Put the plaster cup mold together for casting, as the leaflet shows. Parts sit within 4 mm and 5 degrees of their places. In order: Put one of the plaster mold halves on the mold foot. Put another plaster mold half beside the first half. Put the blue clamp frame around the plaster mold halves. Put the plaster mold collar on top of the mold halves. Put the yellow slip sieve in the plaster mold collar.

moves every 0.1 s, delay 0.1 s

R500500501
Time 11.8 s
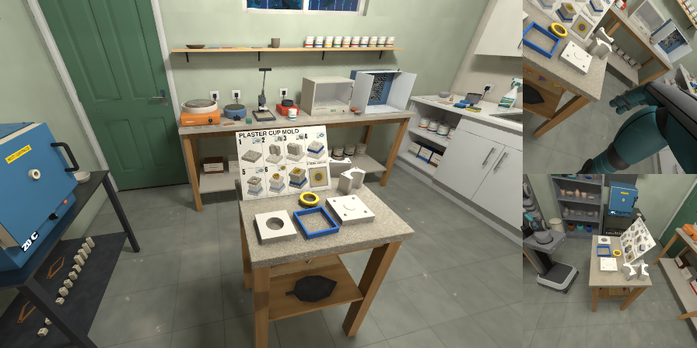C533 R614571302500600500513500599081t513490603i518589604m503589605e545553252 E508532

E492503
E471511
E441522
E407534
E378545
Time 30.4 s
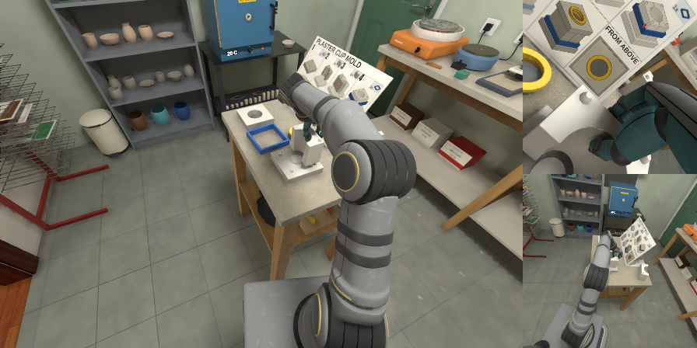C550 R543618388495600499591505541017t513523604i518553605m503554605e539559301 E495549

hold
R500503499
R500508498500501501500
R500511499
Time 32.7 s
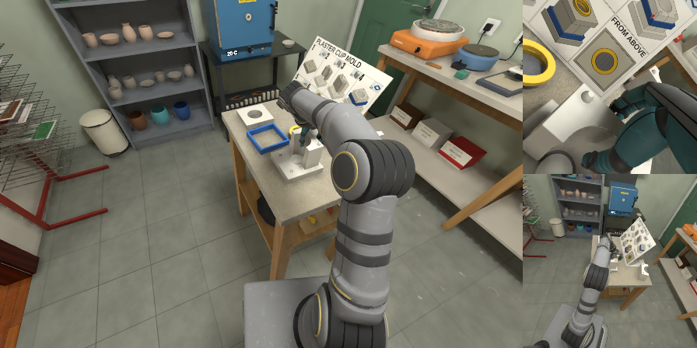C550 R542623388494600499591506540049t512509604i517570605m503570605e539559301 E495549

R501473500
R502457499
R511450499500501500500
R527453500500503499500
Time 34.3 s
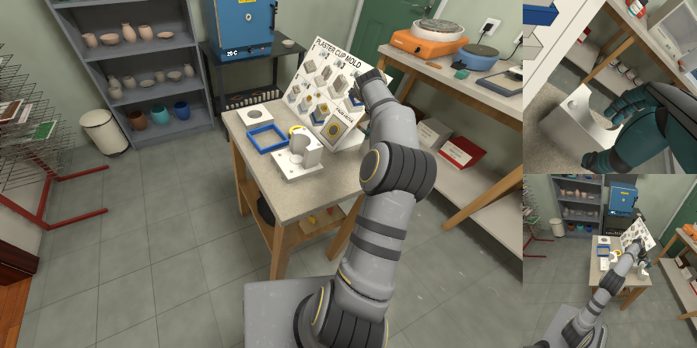C550 R597618388499600500599501514049t512509604i518570605m503570605e554567306 E495549

hold
R501500500
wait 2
R500505500t500501500i500499500
R500512500t500507500i500496500m501498500
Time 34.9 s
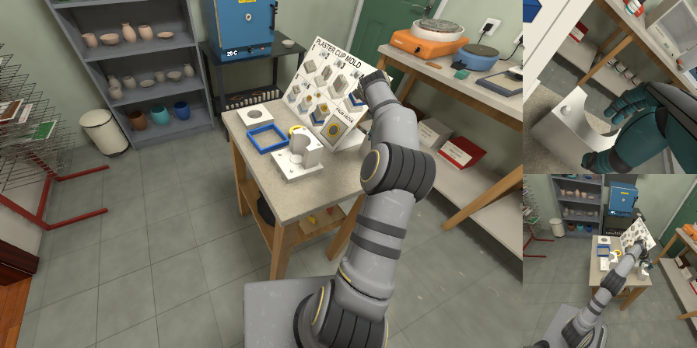C550 R599619388499600500599501513049t512509604i518570605m503570605e555568307 E495549

R501521500t500503500i500498500
R501527500t500504500i500497500
R502526501t501510499i500493500m500495500
R501521501t500502500i500498500m500499500
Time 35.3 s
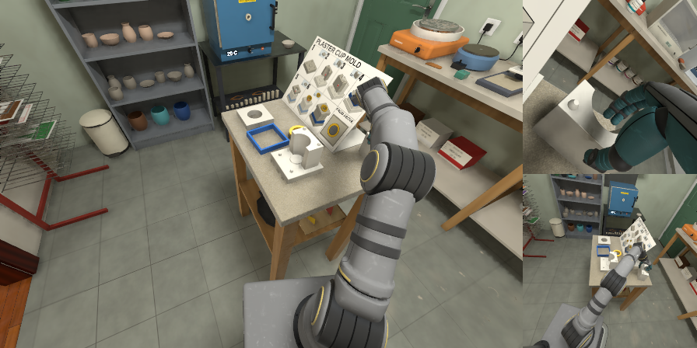C550 R599624388499600500599501513043t513512604i518567605m504568605e555568308 E495549

R501512501t500498500i500501500m500499500
hold
hold
hold
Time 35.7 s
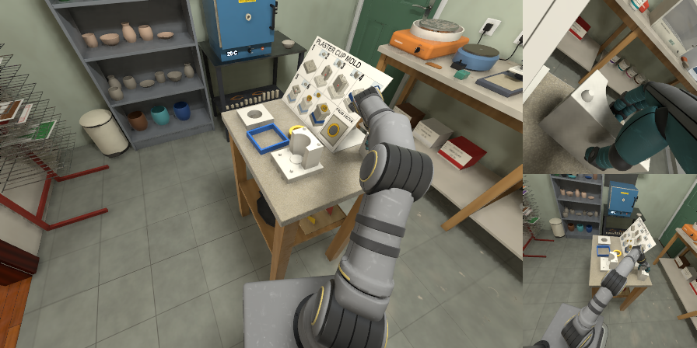C550 R600630389499600500599501513039t513514604i518566605m504567605e555569308 E495549

Rt500503500i500497500m500497500
Rt500505500i500495500m500495500
hold
Rt500504500i500495500m500495500
Rt500504500i500495500m500495500
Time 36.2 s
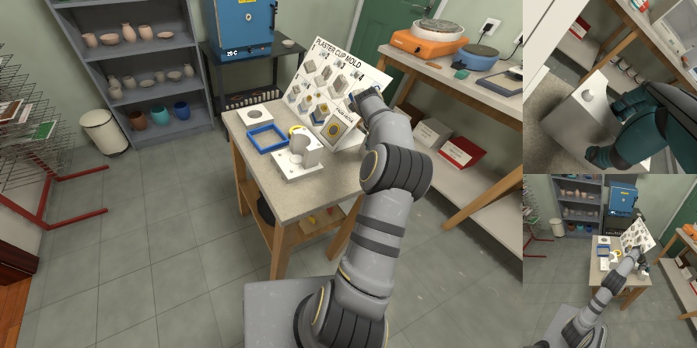C550 R600630389499600500599501513033t513516604i518562605m504563605e555569308 E495549

Rm500495500
Rt500504500i500495500m500495500
Rt500504500i500495500m500495500
Rt500504500i500495500m499500500
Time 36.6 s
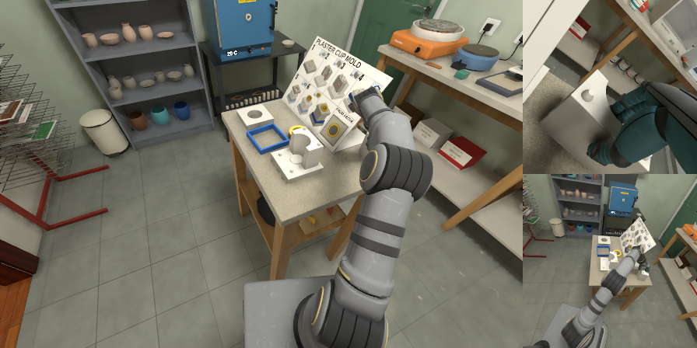C550 R600630389499600500599501513025t513520604i518557605m504558605e555569308 E495549

Rt500504500i500501500
Rt500506499i500496499m500497499
Rt501512496i500491497m500493498
Rt502517494i499486496m501491497
hold
Rt501517495m500491497
hold
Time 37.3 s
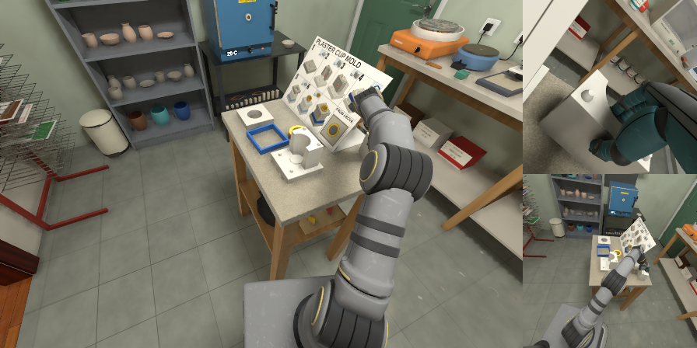C550 R600630388500600500599501513019t513524604i517554605m504556605e555569308 E495549

hold
Rm500492497
R500499500
R500495500
R499489500
R499478500
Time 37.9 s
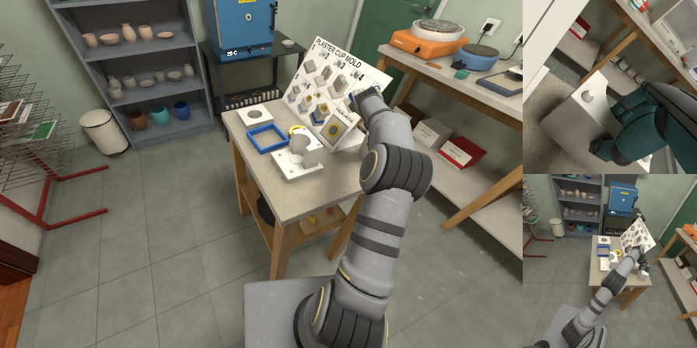C550 R600630389499600500599501513019t513523604i517554605m503555605e555569308 E495549

R500469500
R500468500
R500476499
R500486499
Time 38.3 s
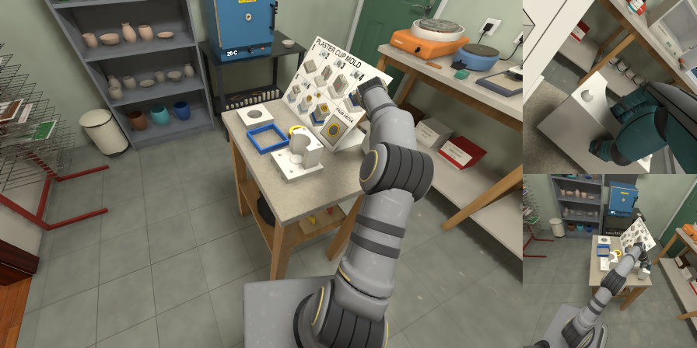C550 R600622389499600500599501513019t513523604i517554605m503555605e555569308 E495549

hold
R500497500
hold
hold
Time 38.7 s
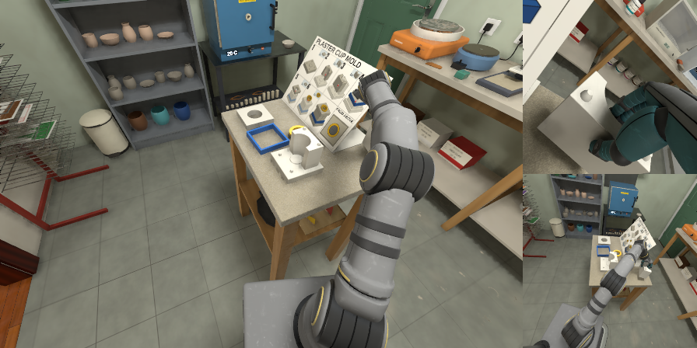C550 R600619388499600500599501513019t513523604i517554605m503555605e555568308 E495549

hold
B499504494
B497512484
B495522472
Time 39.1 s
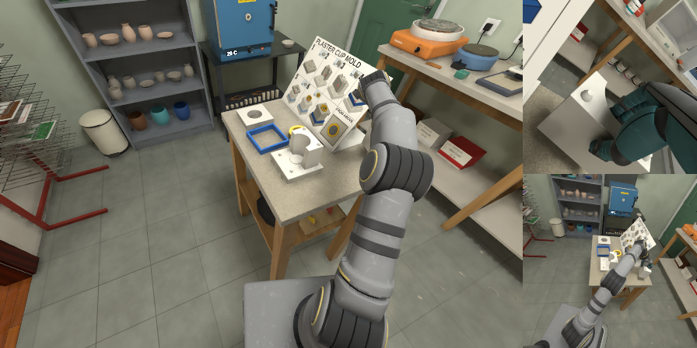C550 R599619388499600500599501513019t513523604i517554605m503555605e554568307 E495549

B494531461
B493538451
B492545441
B491552433
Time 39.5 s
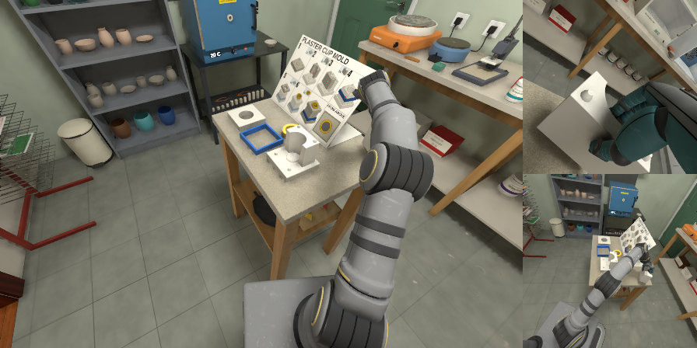C550 R599619389499600500599501513019t513523604i517554605m503555605e554568308 E495549

Rt500518494 B490557427
B490560422
B490562419
B489564418
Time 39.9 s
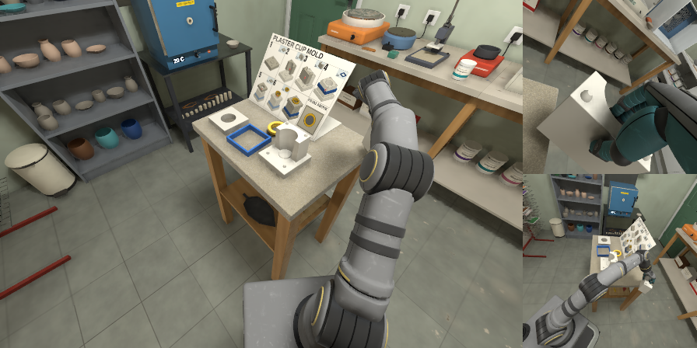C550 R599619389499600500599501513019t512523604i517554605m503555605e555568308 E495549

B489563418
B490561421
B491558425
B491553431
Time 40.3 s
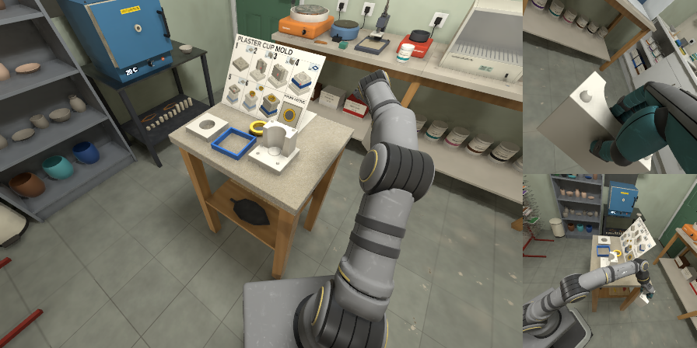C550 R600619389499600500599501513019t512523604i517554605m503555605e555568308 E495549

B492547439
B492540448
B493532458
B495524469
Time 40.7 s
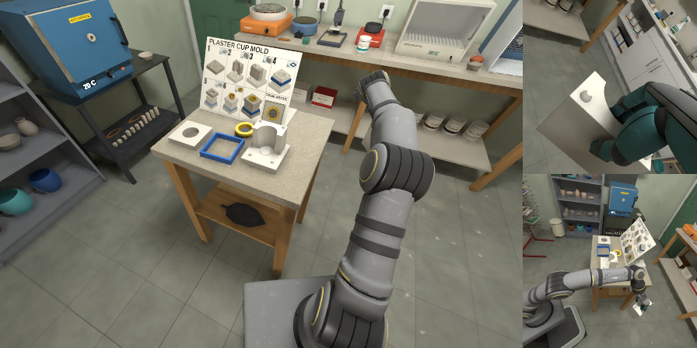C550 R600619389499600500599501513019t512523604i517554605m503555605e555568308 E495549

B497515481
B499507491
B502508494
B506517490
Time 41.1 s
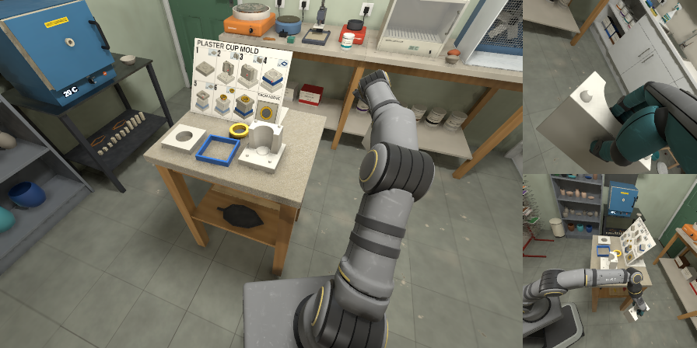C550 R600619389499600500599501513019t512523604i517554605m503555605e555568308 E495549

B511531482
B515542475
B518551469
B520557465
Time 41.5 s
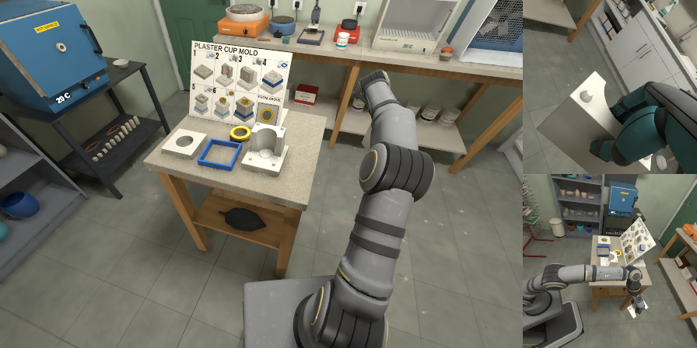C550 R599619389499600500599501513019t512523604i517554605m503555605e554568308 E495549

B522561462
B523563461
B522561462
B520557465
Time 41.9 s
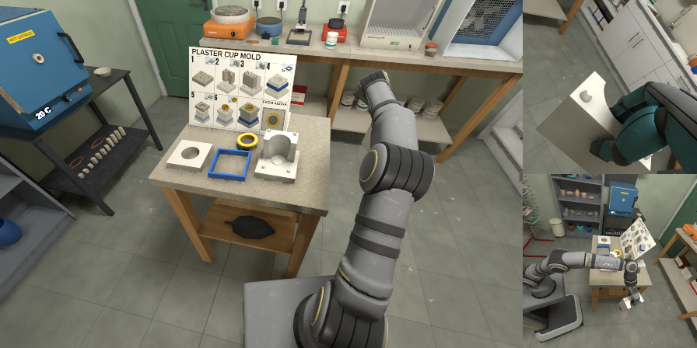C550 R599619389499600500599501513019t512523604i517554605m503555605e555568308 E495549

B518550469
B515541475
B510529482
B505517489
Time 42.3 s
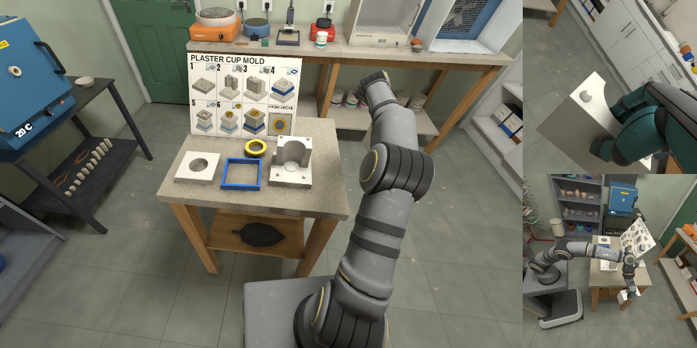C550 R600619388500600500599501513019t512523604i517554605m503555605e555568307 E495549

hold
hold
hold
hold
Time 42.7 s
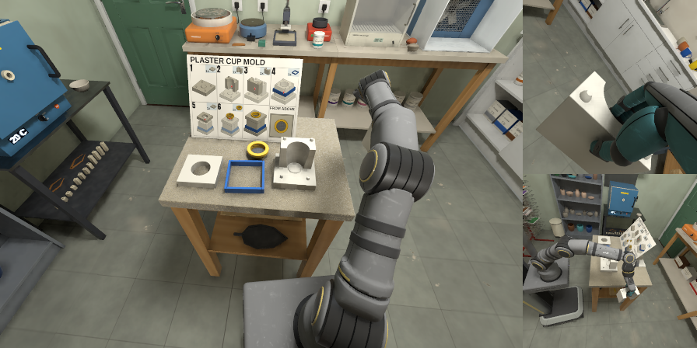C550 R600619388499600500599501513019t512523604i517554605m503555605e555568308 E495549

hold
hold
R500490500
R500480500
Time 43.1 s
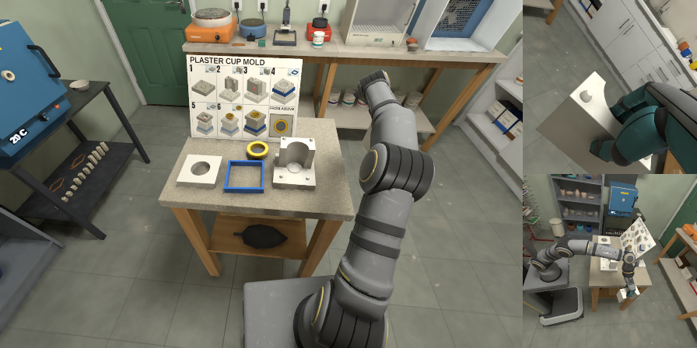C550 R599619388499600500599501513019t512523604i517554605m503555605e555568308 E495549

R496463499500499500500
R490452495500496500500
R474455489501487500500
R458466483501478500500
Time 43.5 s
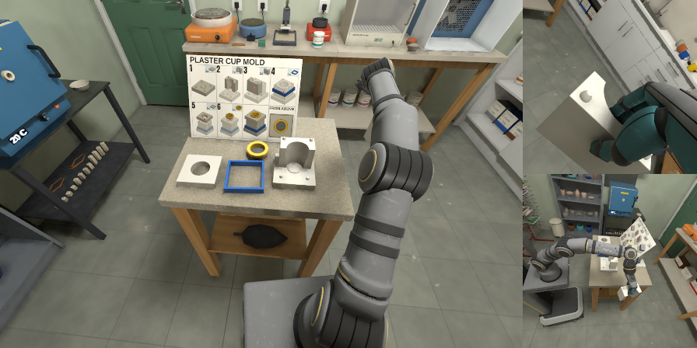C550 R598609388499600500599501514019t512523604i517554605m503555605e554568307 E495549

R446478478501471500500
R441483475501469499500
R441486475502468500500
R441486475502468500500
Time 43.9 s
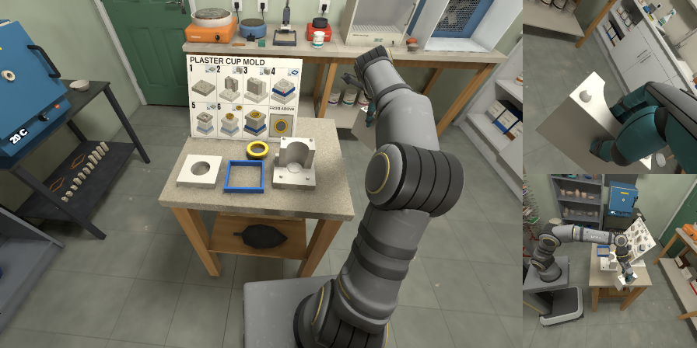C550 R583600382500600501590500543019t512523604i517554605m503555605e548555292 E495549

R443485475502468500500
R444485475501468500500
R444486475501468500500
R443487476501467501500t502518495m501493498
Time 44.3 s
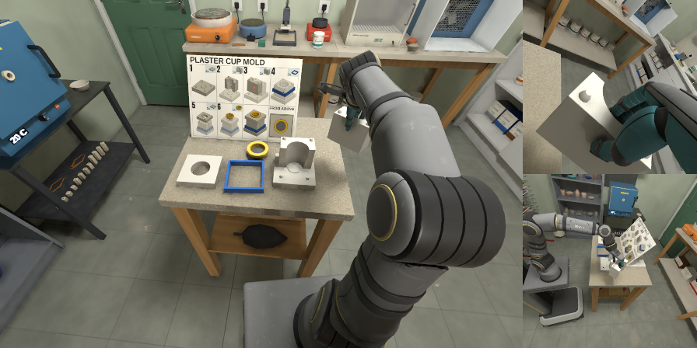C550 R563596374500600503568498573019t512523604i517554605m503555605e539548274 E495549

R442486478501467501500
R441486479501468501500
R442491479501469500500
R446500478501472500500
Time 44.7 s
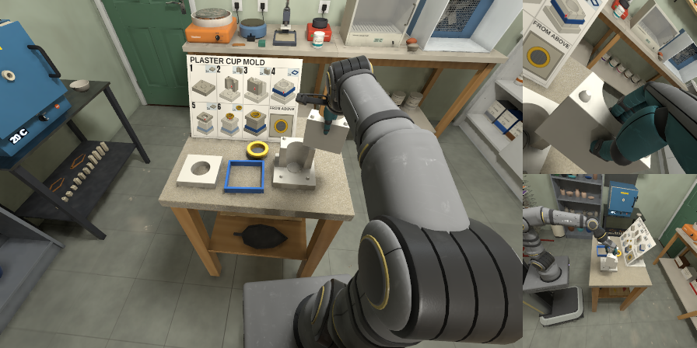C550 R543592367498600504535497593019t512524604i517554605m504556606e533547261 E495549

R462522484501480501500
R479544492
R493560498
R499562500
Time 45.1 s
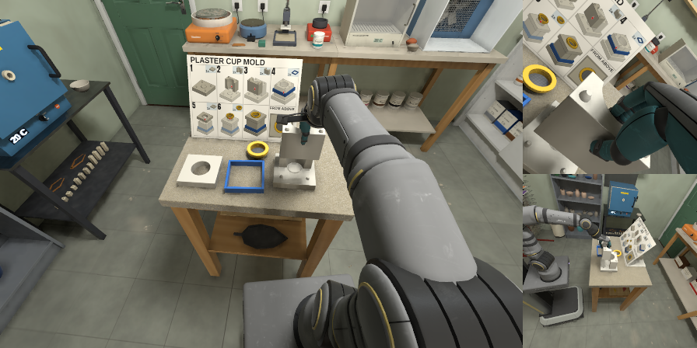C550 R529598361497600505510495599019t512524604i517554605m504556606e531547254 E495549

R500550500500500500500
R501535500
R501519500
hold
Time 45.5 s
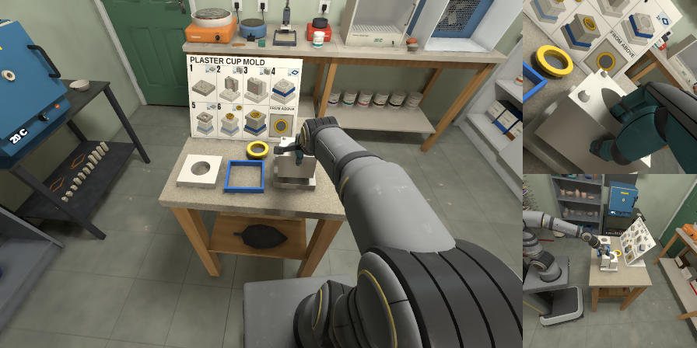C550 R528616361497600505510496599018t512524604i517554605m504556606e532547257 E495549

hold
hold
R503502505503501501500t503518494m500492497
R504505509505502502500
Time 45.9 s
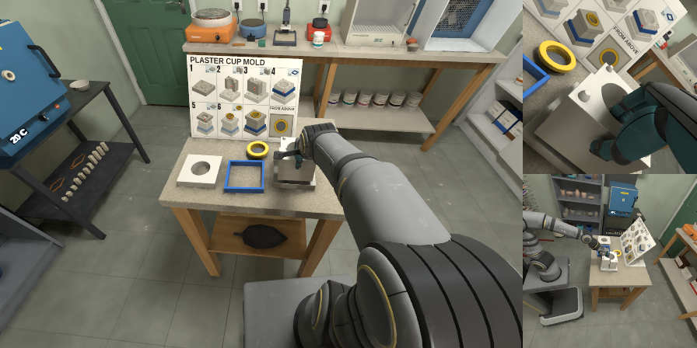C550 R528619361497600505510496599018t512524604i517554605m504556606e532547258 E495549

R504510509
R502512506
hold
R500504501
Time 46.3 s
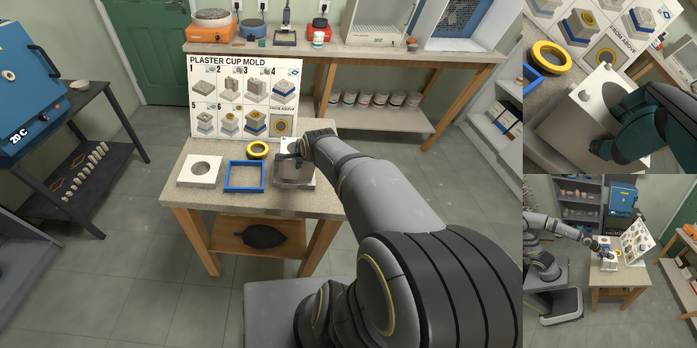C550 R529622363495599509511492599018t512524604i517554605m504556606e532547260 E495549

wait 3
R500501500t501509497i500494498m500496498
Rt500499500i500499500m500499500
Ri500501500m500501500
Rt500499500i500502500m500502500
Rt500498500i500502500m500502500
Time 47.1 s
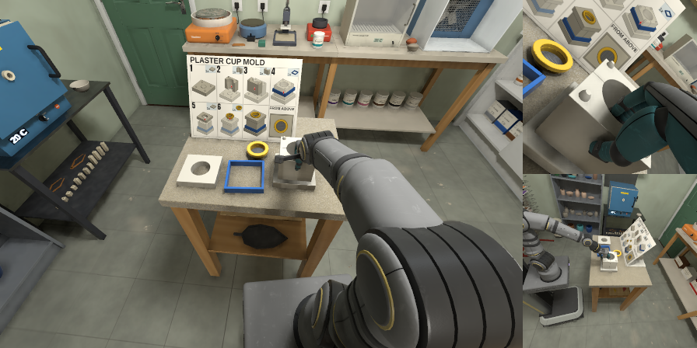C550 R529623364495599509511491599022t512522604i517556606m504557606e532547261 E495549

Rt500497500i500503500m500503500
Rt500492500i500509500m500508500
R501500501t501488500i500513500m500512499
Ri501511500
hold
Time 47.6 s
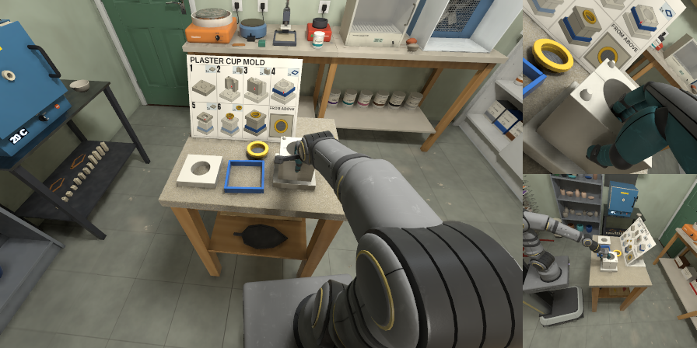C550 R529623364495599509511491599036t512515605i517564606m504565606e532547261 E495549

Rm500502500
Rt500499500
R500495501
R500487501
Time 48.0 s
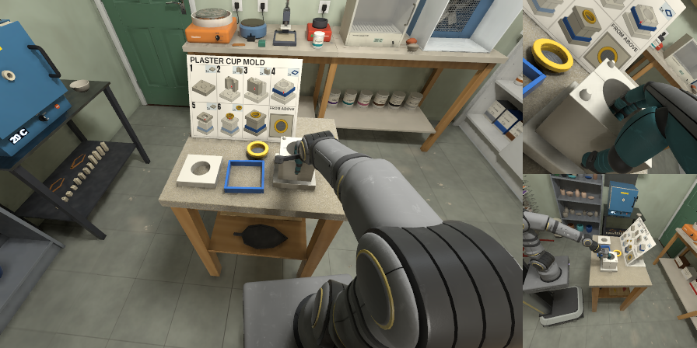C550 R529623364495599509511491599049t513509604i518570606m504570605e532547261 E495549

R500473501
R499457501
R496452500500495500500
R490461499499486499500
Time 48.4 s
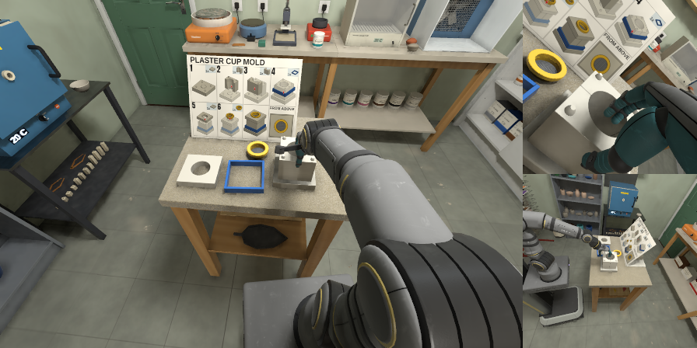C550 R529613364495599509511491599049t513509604i518570606m504570605e532547258 E495549

R487477498499476498500
R484490498498468497500
R484498498498464497500
R485501498497462497500
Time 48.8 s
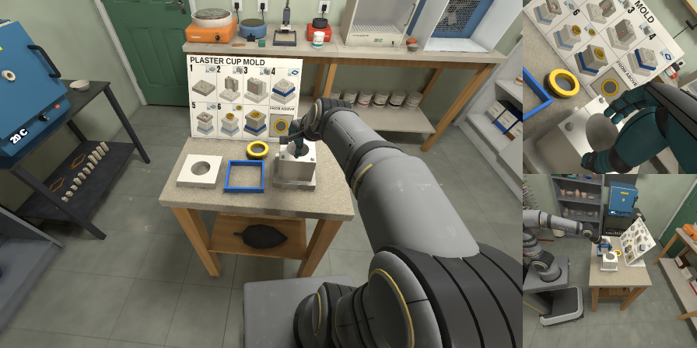C550 R524605363496600507483493598049t513509604i518570606m504570605e534547257 E495549

R485503497498462497500
R485503497498462497500
R484504497498462497500
R485504497498462497500
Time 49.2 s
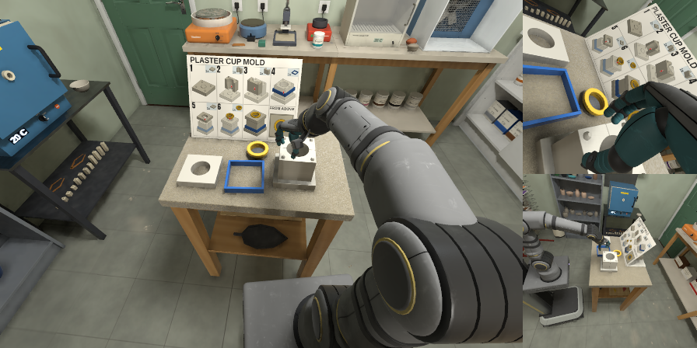C550 R519606362498600502442497581049t513509604i518570606m504570605e536547262 E495549

R485504497498462497500
R485504497499462498500
R485504497499462499500
R485504497500462500500
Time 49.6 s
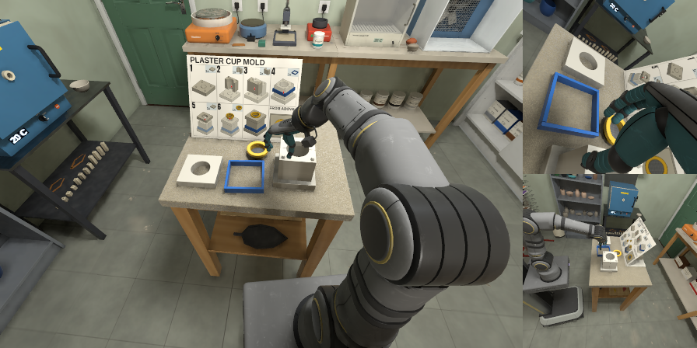C550 R513607361501600500412501548049t513509604i518570606m504570605e537547272 E495549

R485504497500462500500
R484504497500462501500
R484504497499462501500e501511533
R485503497499462500500
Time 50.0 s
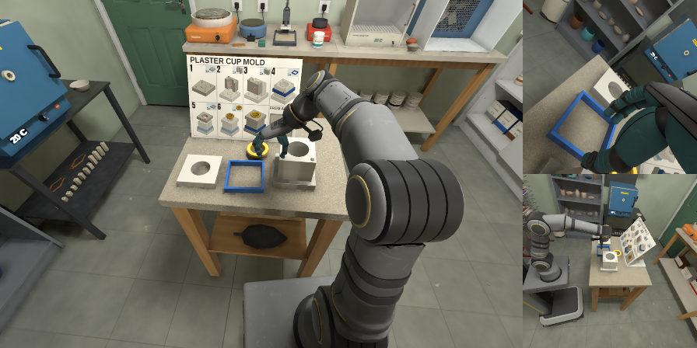C550 R507609360501600500400501504049t513509604i518570606m504570605e536550282 E495549

R486503497500462500500
R485504497501462499500
R484504496502463498500
R484504495504463497500
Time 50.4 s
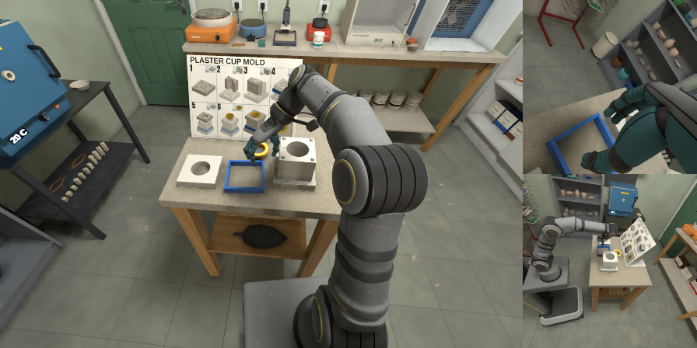C550 R501610359501600501408502460049t513509604i518570606m504570605e536554293 E495549

R484503495506464496500
R485503495508464495500
R485503496509464495500
R485503496509463495500
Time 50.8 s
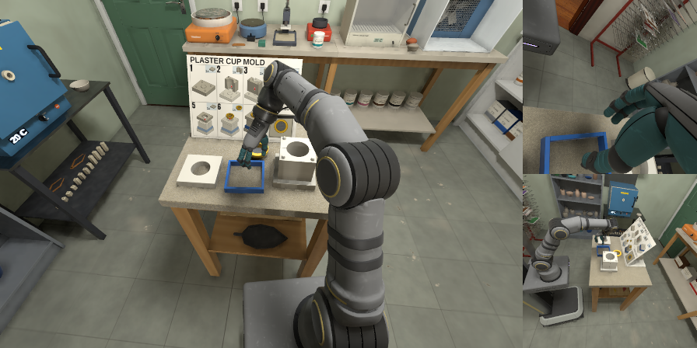C550 R495611358504599510434510425049t513509604i518570606m504570605e533558299 E495549

R484504496509463494500
R485505496508464494500
R485509496508466495500
R486515496507469496500
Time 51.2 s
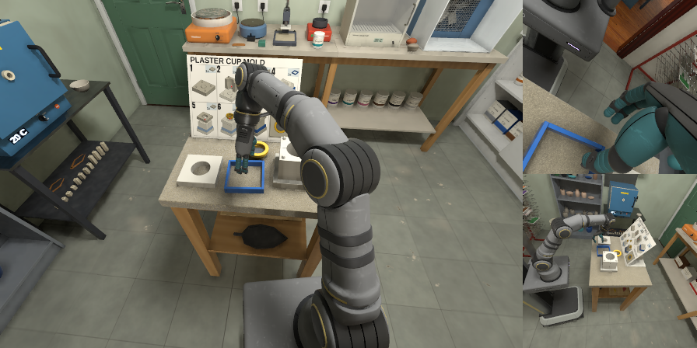C550 R490613357504598522473522406049t513509604i518570606m504570605e528560301 E495549

R488528496506477497500
R492542497503487498500
R496548499
R499542500
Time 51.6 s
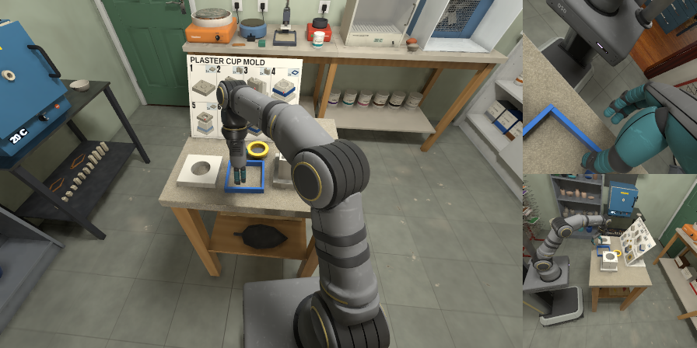C550 R485623356501596528498528404049t513509604i518570606m504570605e525560301 E495549

R501528500
hold
hold
R501501500
